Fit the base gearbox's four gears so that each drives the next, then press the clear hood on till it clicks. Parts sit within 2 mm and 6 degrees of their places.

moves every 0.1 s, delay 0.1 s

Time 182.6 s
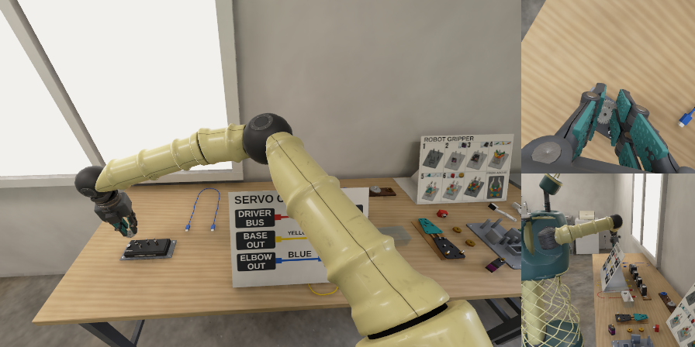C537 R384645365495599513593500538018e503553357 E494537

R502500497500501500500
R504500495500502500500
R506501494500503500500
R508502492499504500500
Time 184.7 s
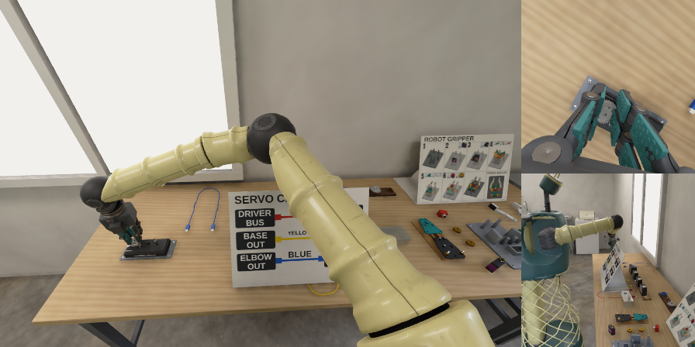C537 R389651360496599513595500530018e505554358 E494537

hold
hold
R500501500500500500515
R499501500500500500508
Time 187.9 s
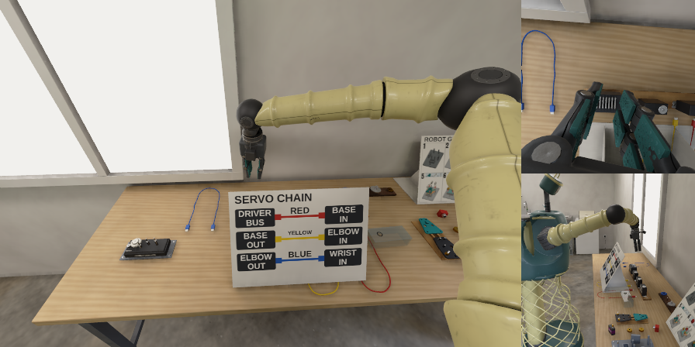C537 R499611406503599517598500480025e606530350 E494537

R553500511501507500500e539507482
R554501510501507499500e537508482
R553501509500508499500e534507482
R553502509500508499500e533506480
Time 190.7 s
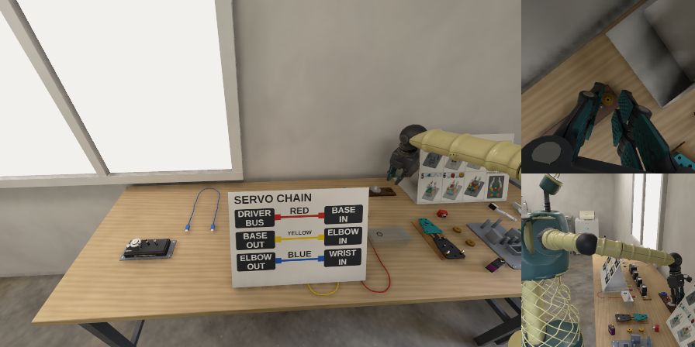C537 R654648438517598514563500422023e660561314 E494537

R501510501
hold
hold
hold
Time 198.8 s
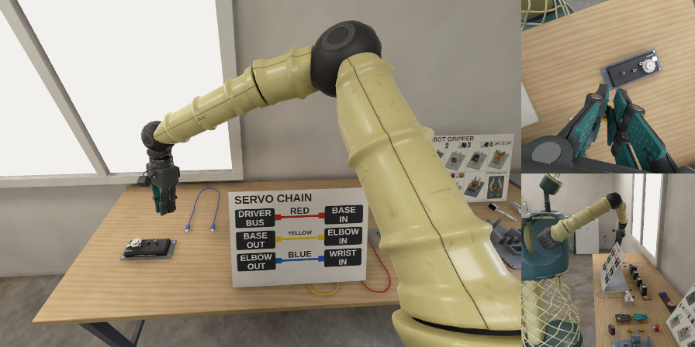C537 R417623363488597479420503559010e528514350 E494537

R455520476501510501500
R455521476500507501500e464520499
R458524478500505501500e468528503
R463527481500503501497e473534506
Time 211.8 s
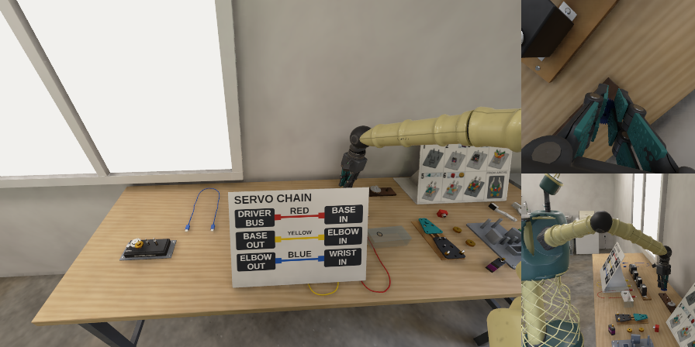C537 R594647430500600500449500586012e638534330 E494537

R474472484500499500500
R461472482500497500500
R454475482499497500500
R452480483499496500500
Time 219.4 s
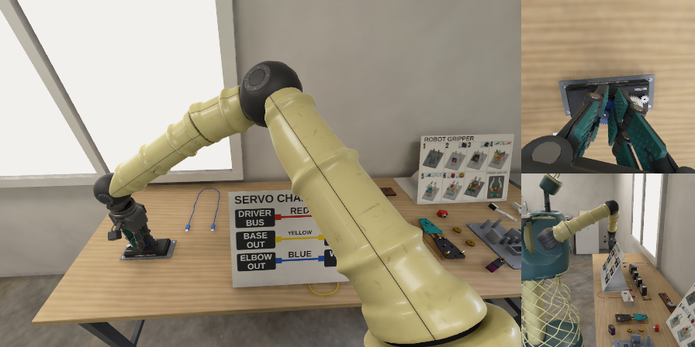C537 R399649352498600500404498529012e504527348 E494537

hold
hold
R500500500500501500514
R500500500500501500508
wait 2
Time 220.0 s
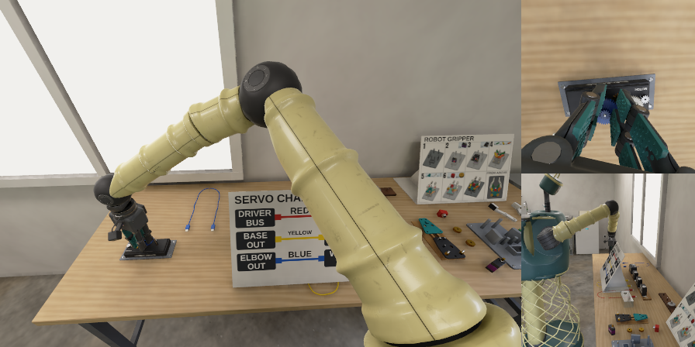C537 R399649353498600500405498530020e504527348 E494537

hold
hold
R504491501
R510482504
R523478510
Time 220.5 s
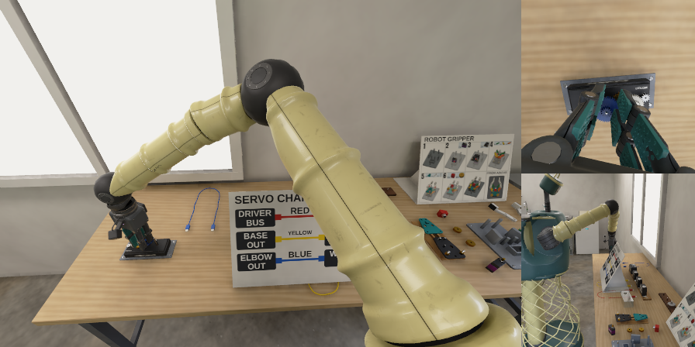C537 R401645353498600500405498530020e507524348 E494537

R537481515e536482505
R546485519e543483506
R549487521499499500500e547486507
R550489522
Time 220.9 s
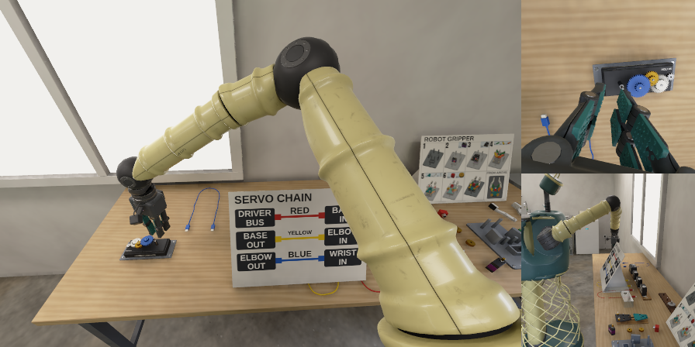C537 R419638361497600500404497529020e524517351 E494537

R550490522
R550489522
R551488522
R551489521
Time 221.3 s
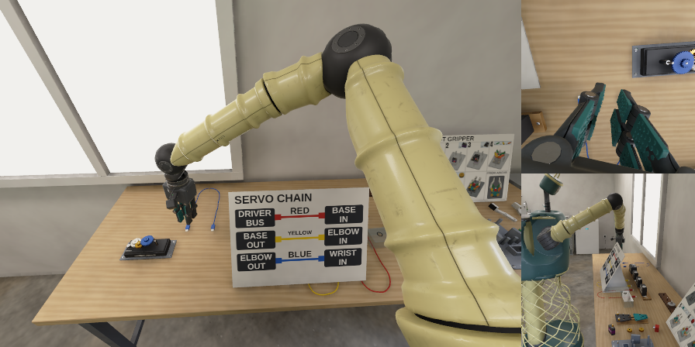C537 R441633372497600500404497529020e546513353 E494537

R550490521500500499500
R550489522
R550489522
R550489521
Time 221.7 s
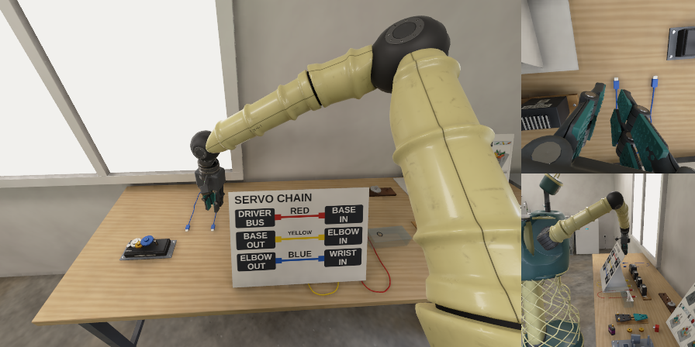C537 R463629381497600500404497529020e567511352 E494537

R549489521500500499504
R549489521
R549489521
R550489522500500499497
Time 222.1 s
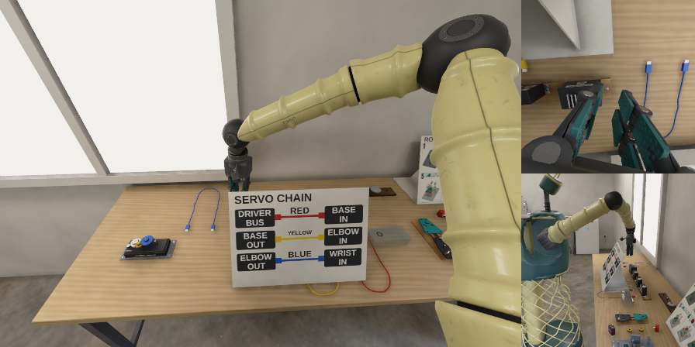C537 R485624391498600500404498529024e586511348 E494537

R550489522
R549489521
R549489521
R549490520
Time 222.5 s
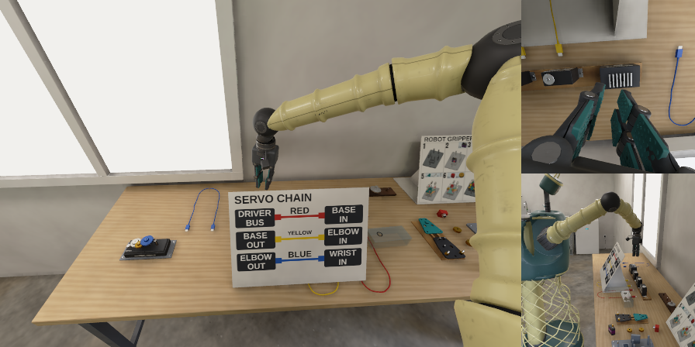C537 R507619401498600500404498529021e602513342 E494537

R551492520
R551493520
R551493519
R552494518501499499500
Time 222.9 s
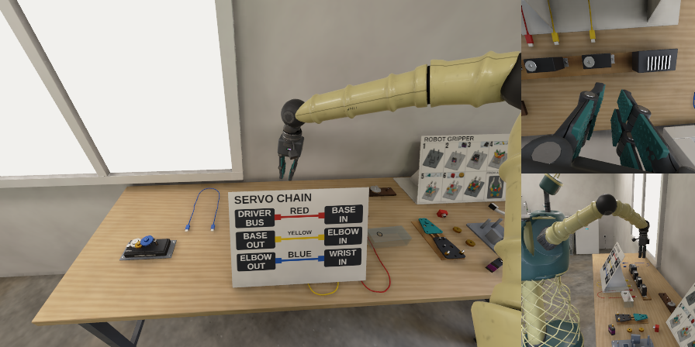C537 R529616410498600499404498529021e617516336 E494537

R552496516501499499505
R552499514500500499500
R553502512500500499497
R553506510
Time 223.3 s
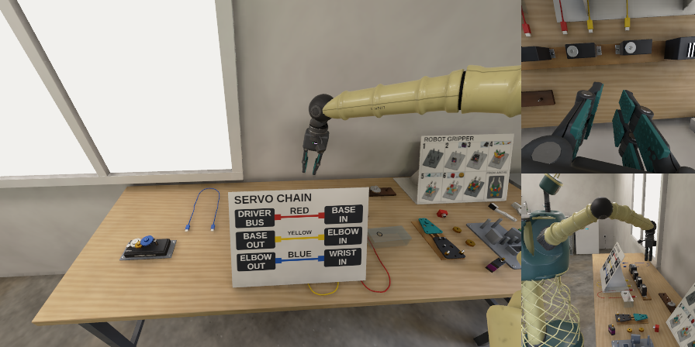C537 R552616417498600500404499528026e629520330 E494537

R553509507
R552514503500500499500
R551517500
R551520499
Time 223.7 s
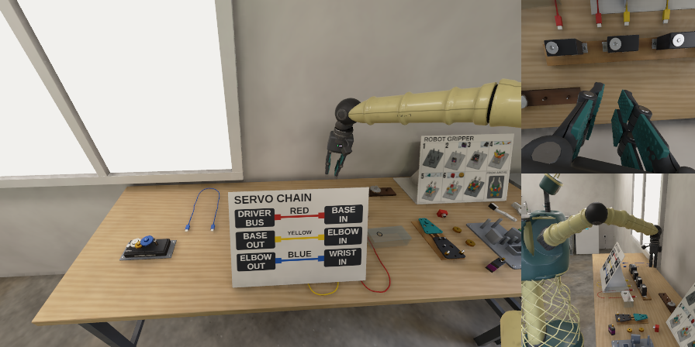C537 R575621419499600500404499528023e641526323 E494537

R551521500
R551520502
R550519505
R550519508
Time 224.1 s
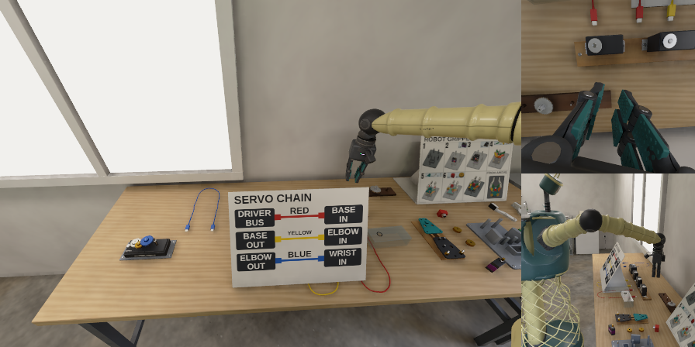C537 R598630420499600500404499528023e650534317 E494537

R550518511
R550517514501500498500
R549516516
R546518517
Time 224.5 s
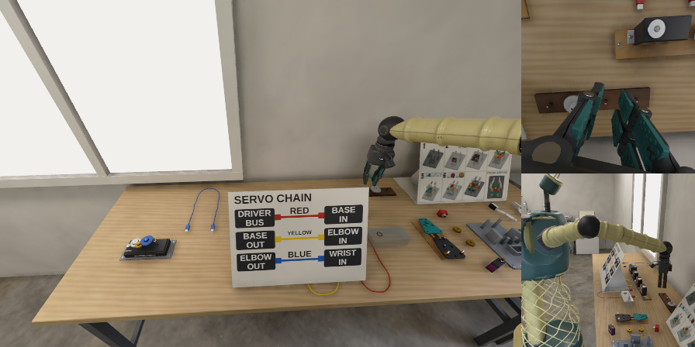C537 R620638426500600500404500528023e653541316 E494537

R539520515
R525521510
R511519505
R502511501
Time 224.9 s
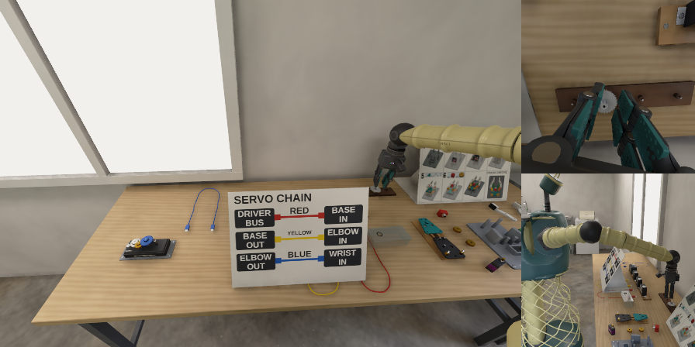C537 R632648430499600500404500528023e653546319 E494537

R499502500
R498498500
R498499500500499500500
hold
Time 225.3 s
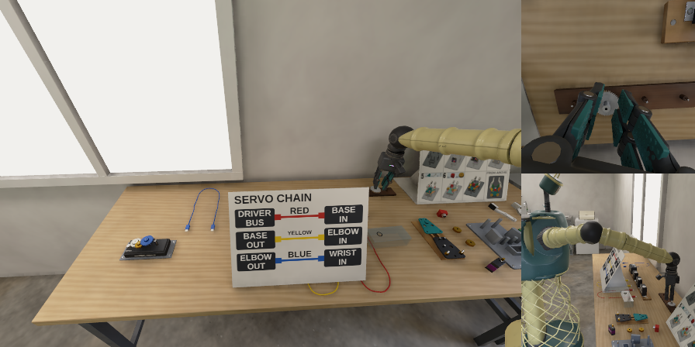C537 R632648431500600500404500527023e653547320 E494537

R499499500
hold
hold
hold
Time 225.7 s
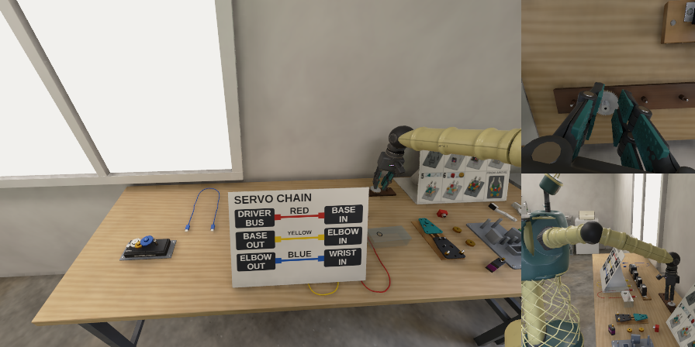C537 R632648431500600500404500527023e653547320 E494537

R499498499
hold
hold
R500499499
hold
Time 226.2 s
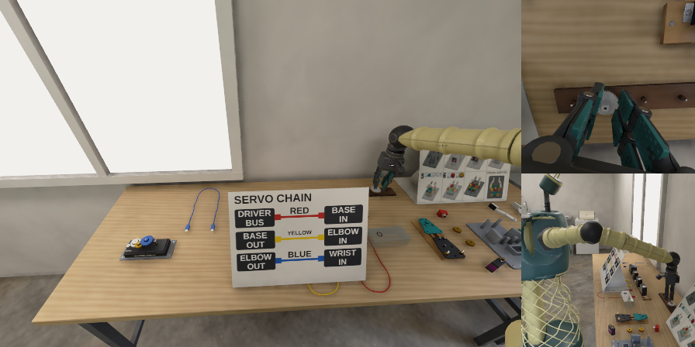C537 R632648431500600500404500527023e653546319 E494537

R500502500
R500507501
R500511502
R500512501
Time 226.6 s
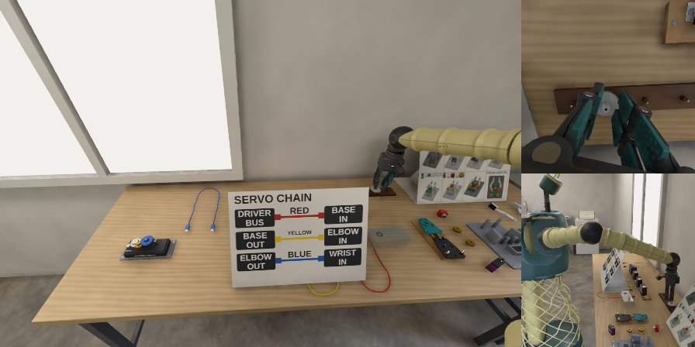C537 R633650431500600500404500527023e653548320 E494537

R499510501
R499508500
R499505500
R500502499
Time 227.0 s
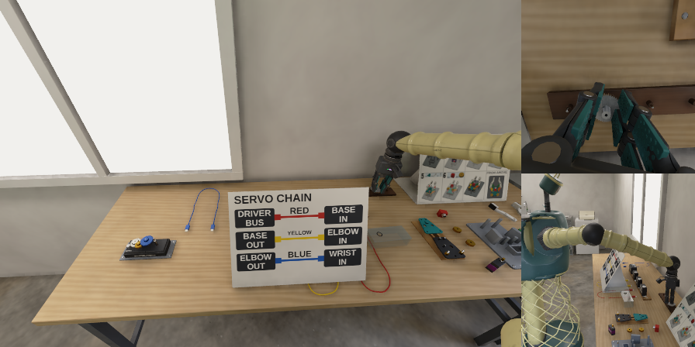C537 R632655431500600500404500527023e652549321 E494537

R499500500
R498499500500500500485
hold
R500499499
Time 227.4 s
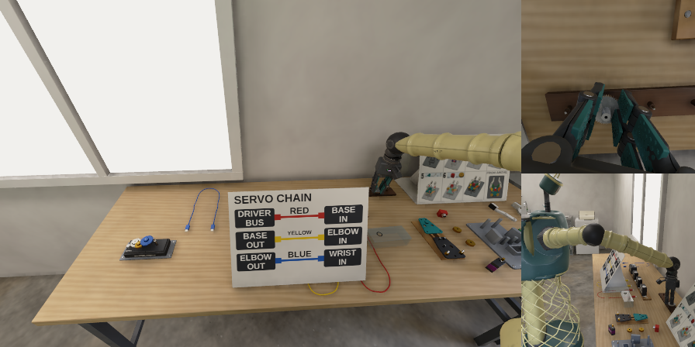C537 R632655431500600500404500527011e652549322 E494537

hold
hold
R499495499500501500496
R499490499
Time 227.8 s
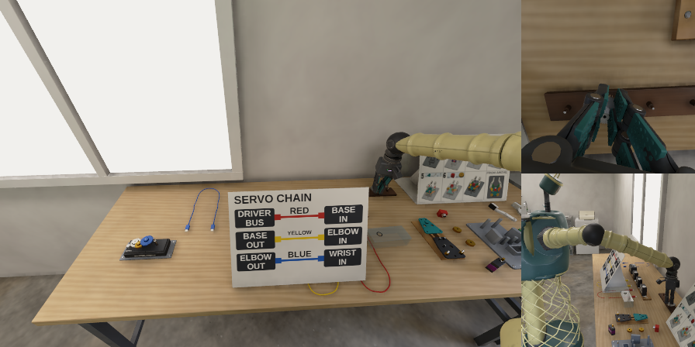C537 R632655431500600500404500527011e652549321 E494537

R499486499
R499486500
R499491500
R500496500
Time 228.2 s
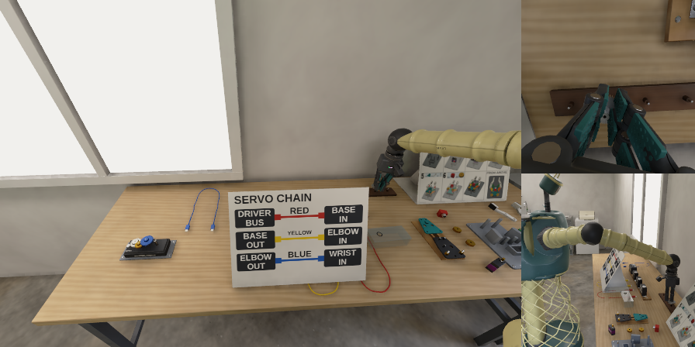C537 R632650431500600500404500528011e653547320 E494537

hold
hold
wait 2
R498499500
R498500500
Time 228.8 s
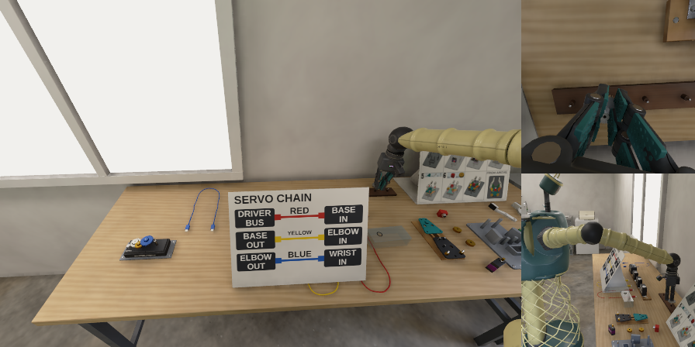C537 R633650431500600500404500528011e652547320 E494537

hold
hold
hold
R497489498
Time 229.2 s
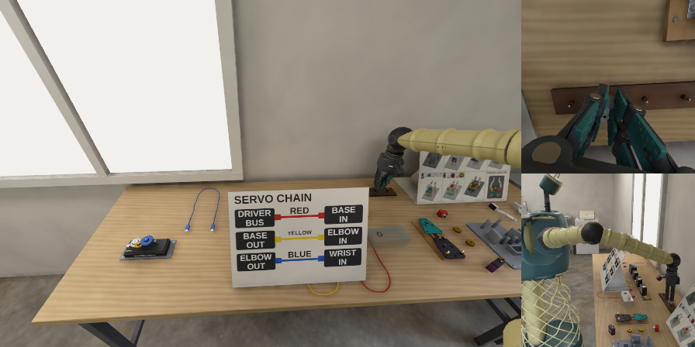C537 R632650431500600500404500528011e652547320 E494537

R493479495
R481469492
R470465489
R462466487
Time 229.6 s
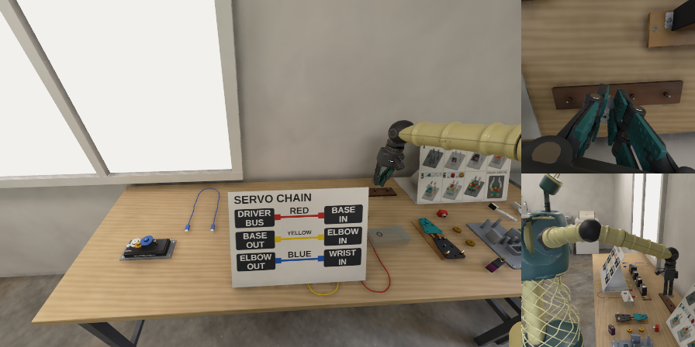C537 R625638428500600500404500528011e653542316 E494537

R456471485
R452475485e496486498
R450478486e494487501
R448481487
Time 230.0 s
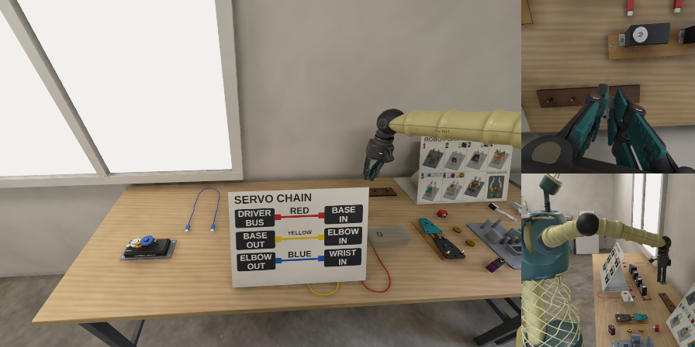C537 R606627422500600501404500528011e652535315 E494537

R448483487
R447484486
R447485486
R447487487
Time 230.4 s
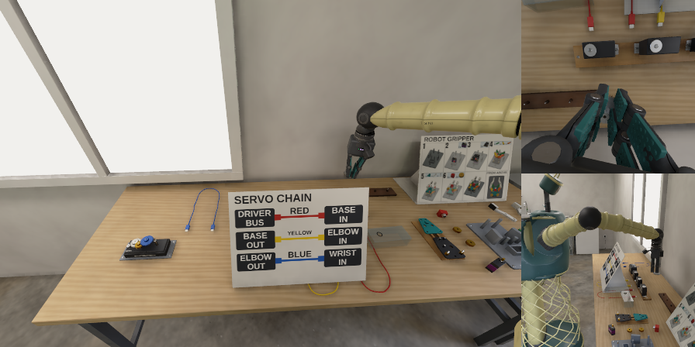C537 R583620416501600501404500528011e646528318 E494537

R447487487
R446487487
R446487487500499500500
R447488487
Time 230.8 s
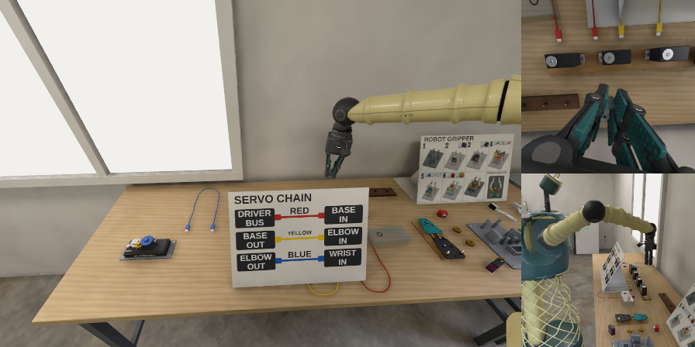C537 R560615410501600501404501527011e637520323 E494537

R447488487
R448487487
R448487487
R448488487
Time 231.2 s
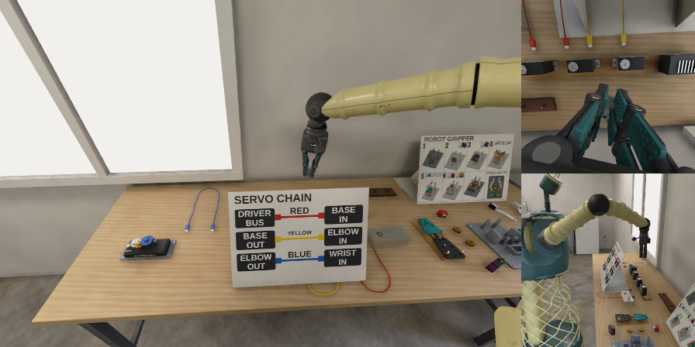C537 R538610404501600501404501527011e624512329 E494537

R447488487e470489514
R447488487
R448488488
R449487487
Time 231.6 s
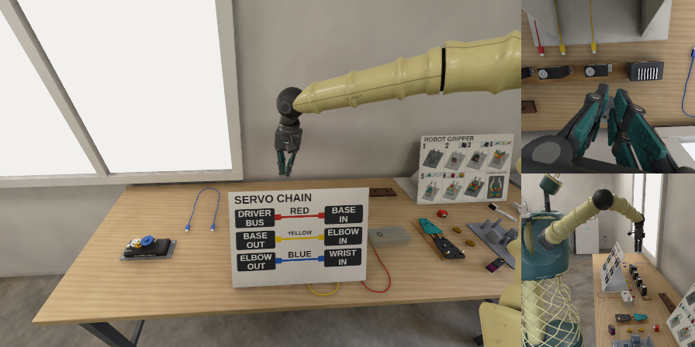C537 R515605399501600501404501527011e610507334 E494537

R449488487
R447489487
R447491486
R448492485
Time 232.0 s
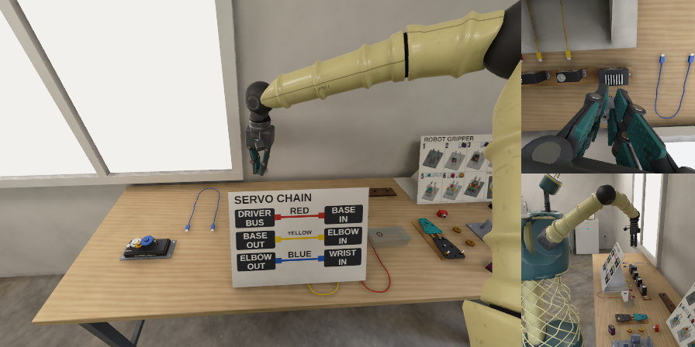C537 R492600392501600500404501527011e593501338 E494537

R449494484
R449496483
R448499482
R448502481
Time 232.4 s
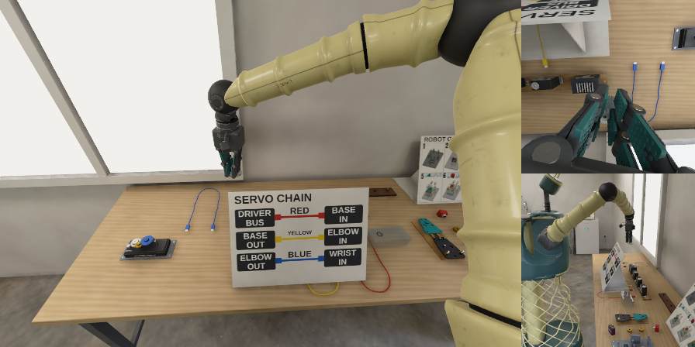C537 R470598385501600501404501527011e574498341 E494537

R449505480
R451509478
R452512477500500500500
R454517476
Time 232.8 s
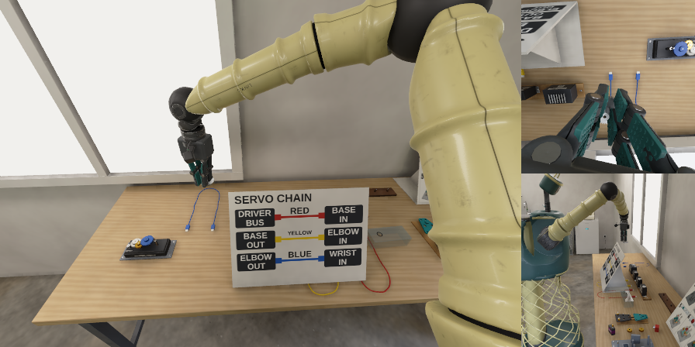C537 R448602375501600500404501527011e555498343 E494537

R456520475
R460525474
R462528473
R464530473
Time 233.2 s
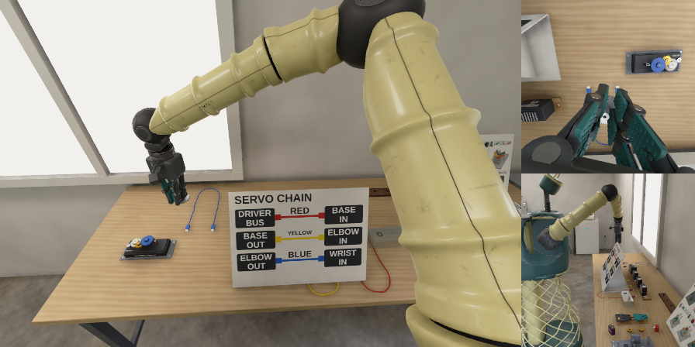C537 R430612364501600500404501527011e537501344 E494537

R464532472
R466532473
R467532474
R469533476
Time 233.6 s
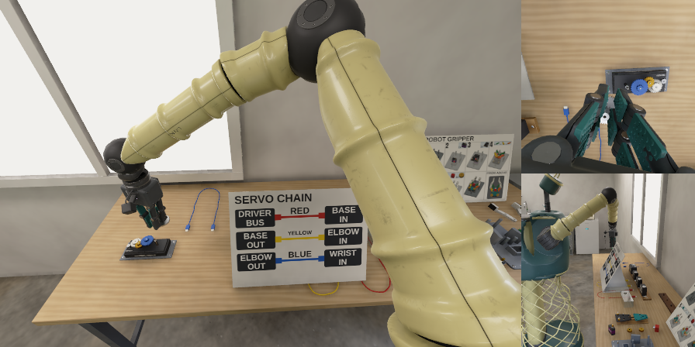C537 R415626351501600500404501527011e519507343 E494537

R474533480
R483529487
R492521494
R498511498
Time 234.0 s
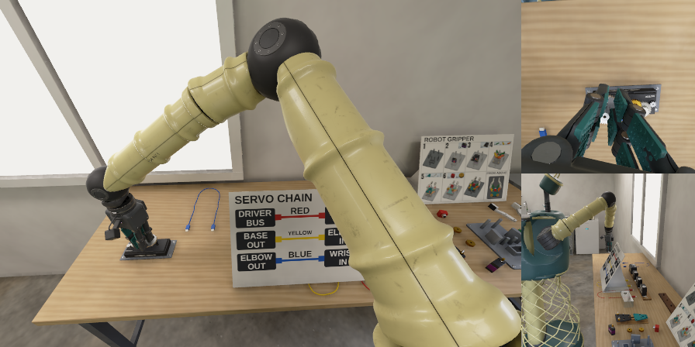C537 R407639345501600500404501527011e508513343 E494537

hold
hold
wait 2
R501500500
R502501500
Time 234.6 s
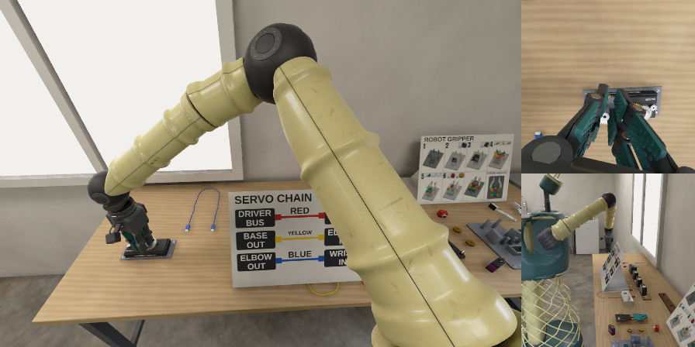C537 R407640345501600500404501527011e507514343 E494537

hold
hold
hold
R500499504
R500500507500500499500
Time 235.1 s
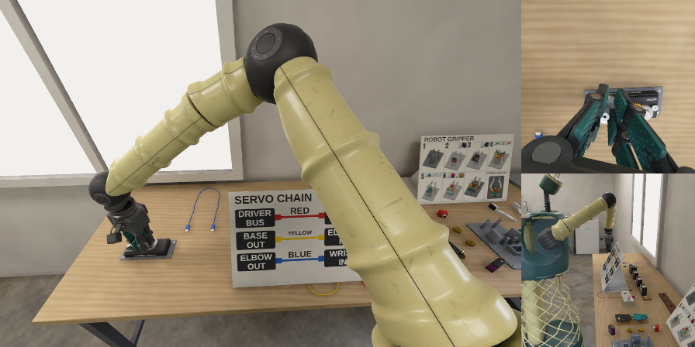C537 R407640345501600500404501527011e508514343 E494537

R500501511499500499500
R499501513
R499501513
R499502511500499499500
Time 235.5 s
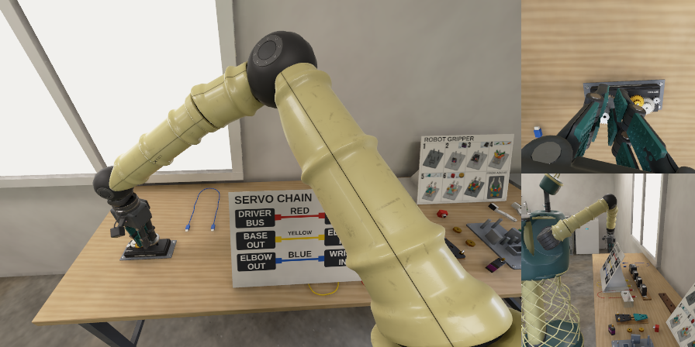C537 R407640350502600499404502527011e508517345 E494537

R499503507
R499503504
hold
hold
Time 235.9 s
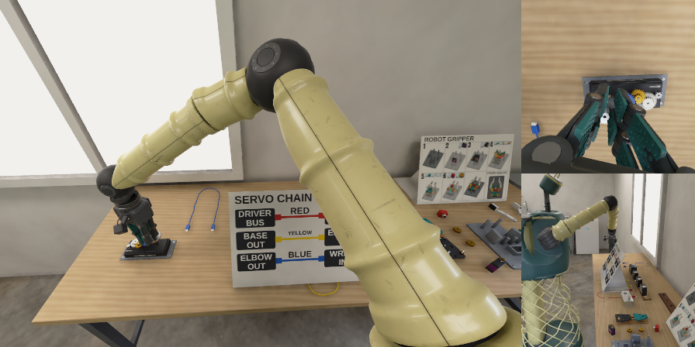C537 R407642353503600499403503526011e508518346 E494537

hold
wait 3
R500499500499500500500
hold
R500500500
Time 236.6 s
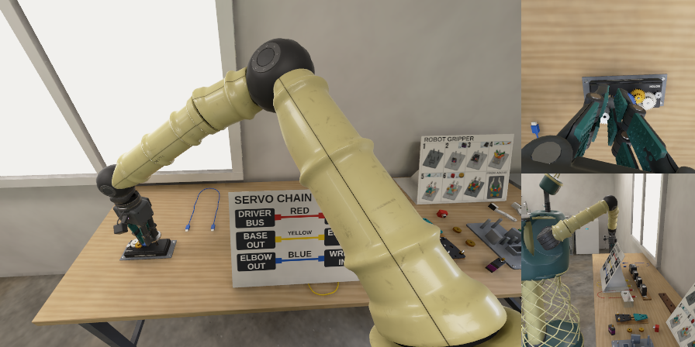C537 R407641353503600498403503526011e508519346 E494537

hold
hold
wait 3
R499502500
R499505500
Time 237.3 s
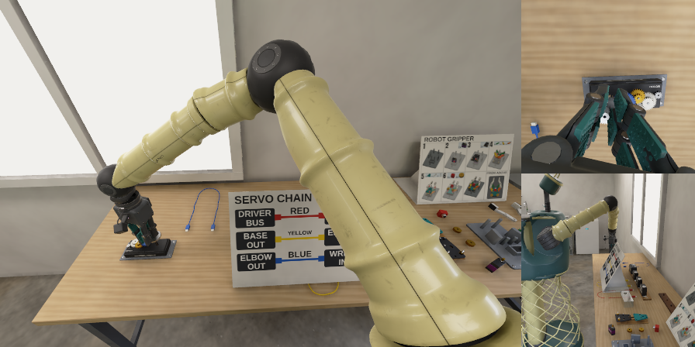C537 R407642353503600498403503526011e508519346 E494537

R500507500
R500508499
R500509500
R500507500
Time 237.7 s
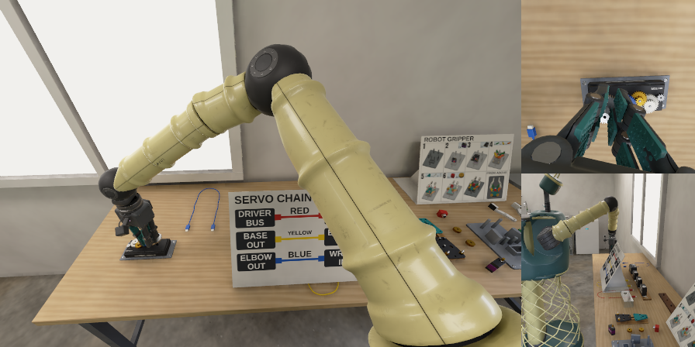C537 R407645353503600498403503526011e507521347 E494537

R500503500
hold
hold
R500501500500500500514
R500500500500500500508
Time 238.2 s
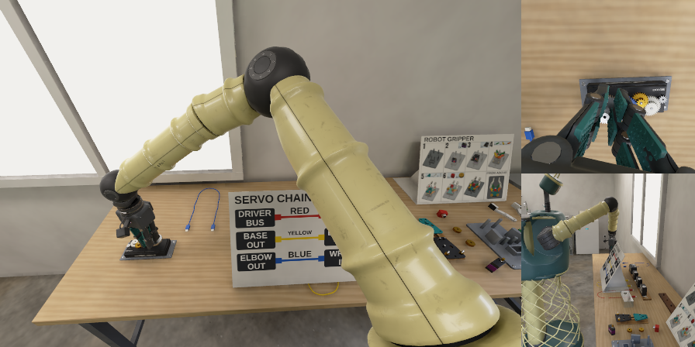C537 R407646353503600498403503526011e506521347 E494537

hold
R500500500
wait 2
R503491501
R508482504
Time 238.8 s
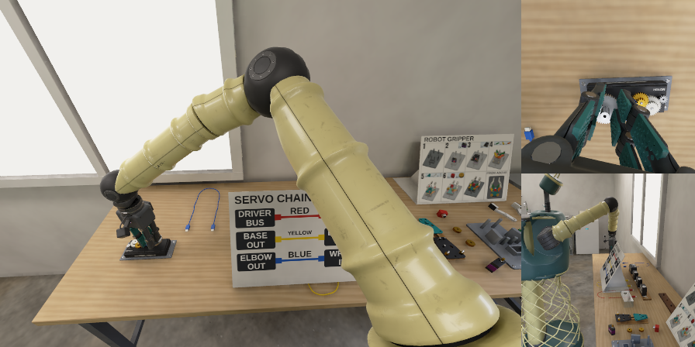C537 R407646353503600498403503526019e507521347 E494537

R522479511500501500500
R537482518500502500500
R546486523500503500500
R548489524500504500503
